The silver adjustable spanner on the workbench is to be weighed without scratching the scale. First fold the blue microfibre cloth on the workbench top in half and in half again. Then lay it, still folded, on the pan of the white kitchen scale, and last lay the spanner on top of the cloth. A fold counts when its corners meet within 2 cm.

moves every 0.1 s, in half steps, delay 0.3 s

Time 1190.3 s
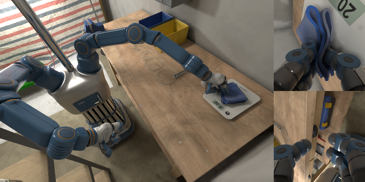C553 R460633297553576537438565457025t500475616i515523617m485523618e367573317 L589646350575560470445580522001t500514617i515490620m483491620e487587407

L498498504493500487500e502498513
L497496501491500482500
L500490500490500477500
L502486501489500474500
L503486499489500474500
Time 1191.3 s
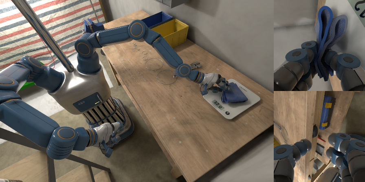C553 R460633297553576537438565457025t500475616i515523617m485523618e367573317 L589642350589527464474596509001t500514617i516490621m483491620e490593418

hold
L494502503
L486502504
L485502503502502501500
L486500504
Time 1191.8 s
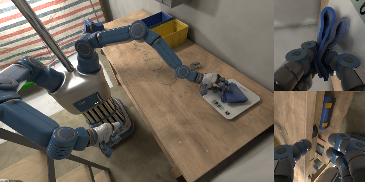C553 R460633297553576537438565457025t500475616i515523617m485523618e367573317 L588642351590525464476597509001t500514617i516490621m483491620e490593418

hold
hold
L500500500
hold
hold
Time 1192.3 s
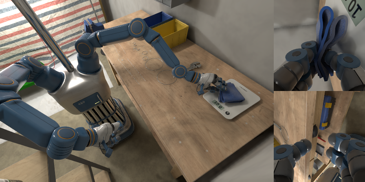C553 R460633297553576537438565457025t500475616i515523617m485523618e367573317 L586643351589526463476597510001t500514617i516490621m483491620e490591420

hold
L500498500500498500500t500487492i500512494m502511495
Lt500499496i500500498m502499498
L500496500t500513500i500489498m502486499
L502494501t500515500i499482497m502482498
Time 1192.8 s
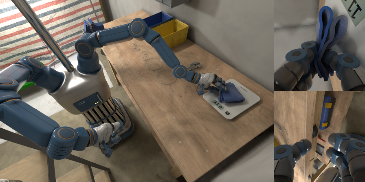C553 R460633297553576537438565457025t500475616i515523617m485523618e367573317 L586643351590526464476597510001t500514617i516490621m483491620e490591420

L502492501499500502500t500516499i499480495m502480496
L500494500t500514499i499481496
L500496500502500501500t500511499i500490499m500492499
L500500500t500508499i500496500
L502502501504500509500i500500501
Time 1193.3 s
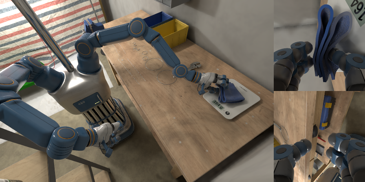C553 R459633297553576537438565457025t500475616i515523617m485523618e367573317 L586641351590526464475596509032t500529615i515474617m485474617e490590419

L502506501507500517500t500504500
L503506499507500522500t500503500
L503504499508500523500t500501501
L504504497509500521500t500500501
L505504498508498520500t500498501
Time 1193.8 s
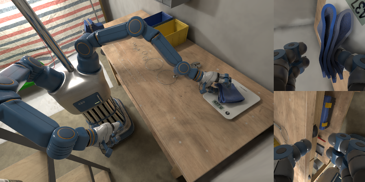C553 R459633297553576537438565457025t500475616i515523617m485523618e367573317 L587641351586537465465593514042t500535615i515471617m485471617e488585415

L502502501507498517500t500496501
L500494500505500512500t500495500
L502494501503498508500
L501502503503498511500e509514516
L499510502507500517500t500499500
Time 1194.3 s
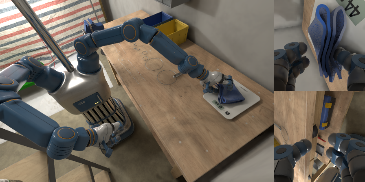C553 R459633297553576537438565457025t500475616i515523617m485523618e367573317 L588642350579553469451585520039t500533616i515471617m485471617e483580401

L498510499508502520500
L498508504508500520500
L496508503509500518500
L492506503506502514500
L488502505503502511500
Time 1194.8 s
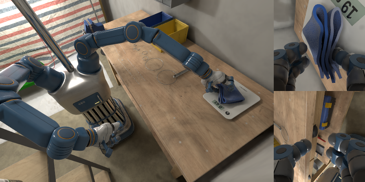C553 R460633297553576537438565457025t500475616i515523617m485523618e367573317 L588643350570566472439575524037t500531616i515471617m485471617e487587406

L487500507504500509500
L486500506504500509500
L486502504503500508500
L487502507503500506500
L482500509503500506500
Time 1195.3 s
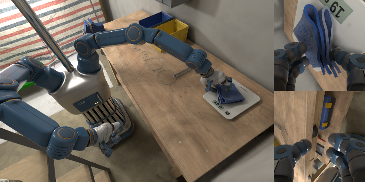C553 R459633297553576537438565457025t500475616i515523617m485523618e367573317 L585644351562574475431567528037t500531616i515471617m485471617e487589406

L478498511503500508500
L476500512503500508500
L477498510503500506500
L477492508503500506500
L479486509503500506500
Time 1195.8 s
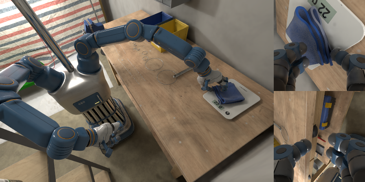C553 R459633297553576537438565457025t500475616i515523617m485523618e367573317 L580645354557579477427561529037t500531616i515471617m485471617e487585409

L479484509502500505500
L480482508502500505500
L483480507
L488482505
L495490502
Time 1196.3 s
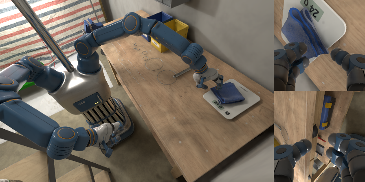C553 R460633297553576537438565457025t500475616i515523617m485523618e367573317 L574642356553582479424557531037t500531616i515471617m485471617e485578412

hold
hold
hold
L502494501496494500500
L504490502490486502500
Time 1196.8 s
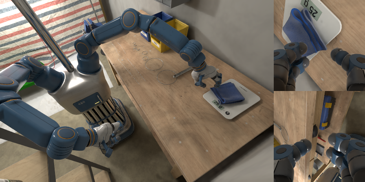C553 R460633297553576537438565457025t500475616i515523617m485523618e367573317 L573639356552583479423556531037t500531616i515471617m485471617e485576413

L507486504486480501500
L509482505483476502500
L509482505482474504500
L509482505480472503500
L512486504480472503500
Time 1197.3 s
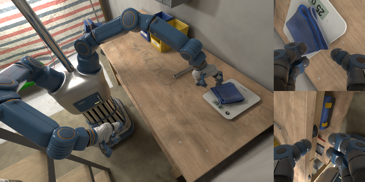C553 R460633297553576537438565457025t500475616i515523617m485523618e367573317 L574637357554581479419557514037t500531616i515471617m485471617e484575413

L512490504480472503500
L513494505478472502500
L513496505478474504500
L514500507478474504500
L514502507478474504500
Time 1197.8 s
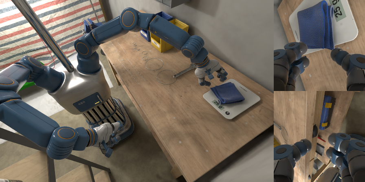C553 R460633297553576537438565457025t500475616i515523617m485523618e367573317 L578634358557579478418554482037t500531616i515471617m485471617e484574413

L515504506478474504500
L513504505478474504500e500502491
L513504505478474504500e500502491
L514500503476474503500
L515504506478474504500
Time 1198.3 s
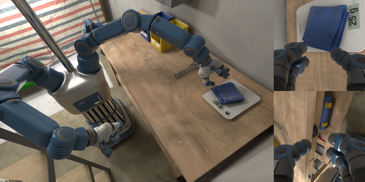C553 R460633297553576537438565457025t500475616i515523617m485523618e367573317 L582635359559577476424543451037t500531616i515471617m485471617e485576412

L515504506478474504500
L513504505478474504500
L513504505478474504500
L515504506478474504500
L515504506478474504500
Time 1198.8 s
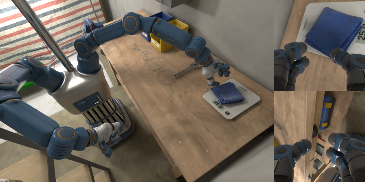C553 R460633297553576537438565457025t500475616i515523617m485523618e367573317 L586635360563574475438527426037t500531616i515471617m485471617e485579411

L513504505478474502500
L513506505478474502500
L512510504483478502500
L510516503487484502500
L507520499492492503500
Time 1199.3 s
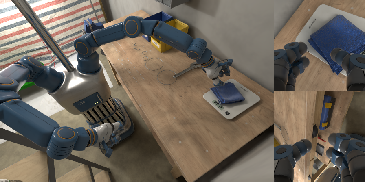C553 R459633297553576537438565457025t500475616i515523617m485523618e367573317 L590637362567570476458508409037t500531616i515471617m485471617e486582409

L506522501
hold
L500504500
hold
hold
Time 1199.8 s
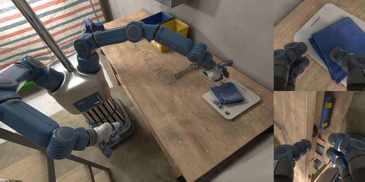C553 R460633297553576537437565457025t500475616i515523617m485523618e367573317 L592642362567570476465501406037t500531616i515471617m485471617e487587408

L499504502498500499500
L499510502
L499512502
L500512500501500498500
L500508500
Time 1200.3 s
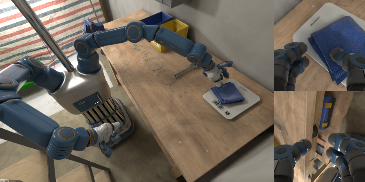C553 R459633297553576537438565457025t500475616i515523617m485523618e367573317 L592643362567570476465501406037t500531616i515471617m485471617e487587408

hold
hold
L499502502
L499504502
hold
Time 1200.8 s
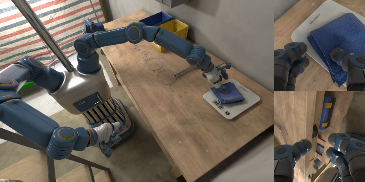C553 R459633297553576537438565457025t500475616i515523617m485523618e367573317 L592645362568569476465501406037t500531616i515471617m485471617e487587408

hold
hold
L500502500
hold
L497502501
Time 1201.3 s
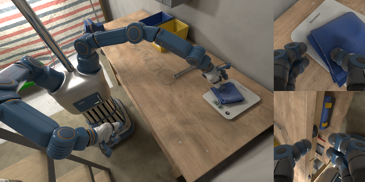C553 R459633297553576537438565457025t500475616i515523617m485523618e367573317 L592646362568569476465501406037t500531616i515471617m485471617e487587408

hold
L496498500
L496498500
L495498502
L493498501
